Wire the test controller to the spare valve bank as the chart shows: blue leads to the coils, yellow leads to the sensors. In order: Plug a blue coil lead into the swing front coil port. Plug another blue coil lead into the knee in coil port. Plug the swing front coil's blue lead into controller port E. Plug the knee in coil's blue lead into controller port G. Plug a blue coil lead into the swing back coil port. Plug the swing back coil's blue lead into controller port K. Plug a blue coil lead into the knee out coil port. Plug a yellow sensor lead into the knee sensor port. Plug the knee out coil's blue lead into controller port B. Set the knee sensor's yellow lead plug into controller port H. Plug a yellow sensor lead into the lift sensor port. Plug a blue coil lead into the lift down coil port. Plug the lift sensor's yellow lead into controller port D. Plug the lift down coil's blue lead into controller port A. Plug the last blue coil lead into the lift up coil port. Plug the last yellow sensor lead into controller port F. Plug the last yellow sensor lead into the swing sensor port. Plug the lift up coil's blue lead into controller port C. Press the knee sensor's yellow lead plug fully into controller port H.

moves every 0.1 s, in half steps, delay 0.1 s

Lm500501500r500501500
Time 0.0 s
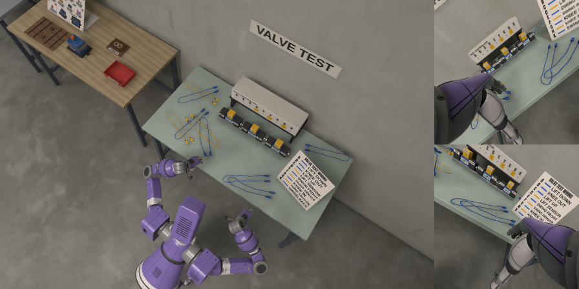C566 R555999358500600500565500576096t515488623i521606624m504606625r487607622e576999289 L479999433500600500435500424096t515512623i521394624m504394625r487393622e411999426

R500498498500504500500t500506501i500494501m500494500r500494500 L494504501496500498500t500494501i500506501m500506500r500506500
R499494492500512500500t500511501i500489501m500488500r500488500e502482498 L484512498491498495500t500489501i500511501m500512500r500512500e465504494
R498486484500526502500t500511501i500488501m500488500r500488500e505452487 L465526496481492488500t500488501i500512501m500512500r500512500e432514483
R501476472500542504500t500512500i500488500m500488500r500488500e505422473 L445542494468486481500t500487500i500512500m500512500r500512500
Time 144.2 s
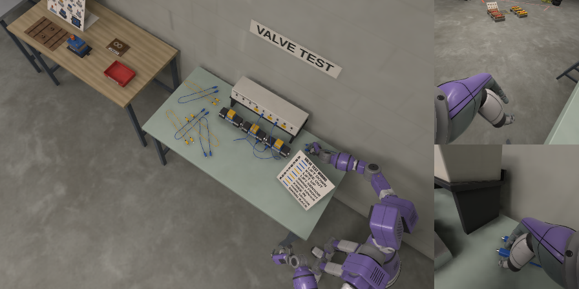C566 R678999487458590512527500596014t515526625i515567625m506544574r490540566e751976420 L602999310509578561580458542013t515473624i515433625m506457574r490460566e639951219

Rt500502500i500499500
hold
Rt500504500i500497500
Rt500506500i500495500
Ri500495500
Rt500505500i500494500
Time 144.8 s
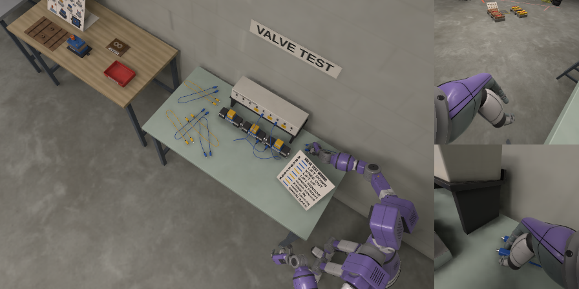C566 R678999487458590512527500596007t515531625i515563626m506544574r490540566e751976420 L602999310509578561580458542013t515473624i515433625m506457574r490460566e639951219

Rt500505500i501494500
Rt500505500i501496500
Rt500508497i501492497m500500499
Rt502516493i503484493m500500497r500500497
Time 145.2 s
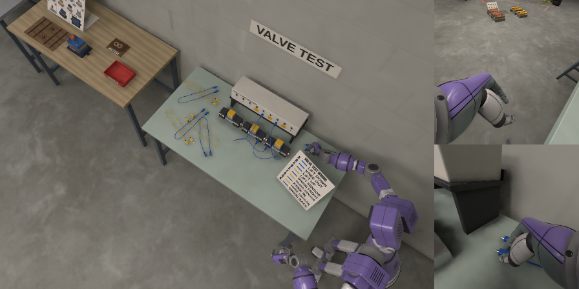C566 R678999487458590512527500596002t515534625i516560626m506544574r490540566e751976420 L602999310509578561580458542013t515473624i515433625m506457574r490460566e639951219

Rt502523490i504477489
R500498500t503522491i504478491m500500497r500500497
R500494500m500500497r500500497
R500488500i502479491m500500497
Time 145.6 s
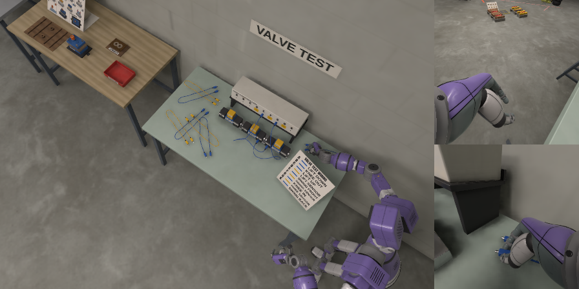C566 R678999487458590512527500596001t514536624i517558625m506544571r490540563e751976420 L602999310509578561580458542013t515473624i515433625m506457574r490460566e639951219

R500480500m500500497r500500497
R502470500
R504460500m500500497r500501497
R506454499
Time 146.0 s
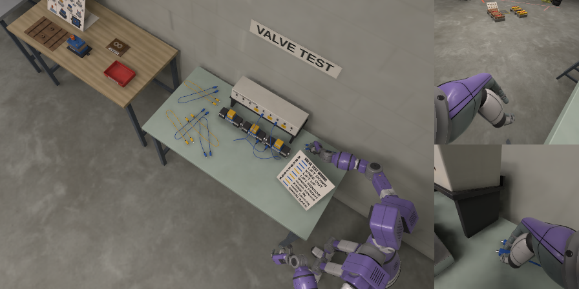C566 R678999487458590512527500596001t515536624i516559625m506544568r490540559e753975421 L602999310509578561580458542013t515473624i515433625m506457574r490460566e639951219

R508452499
R506462499t504521492m500500497r500501498
R504474498
R500488498498498500500
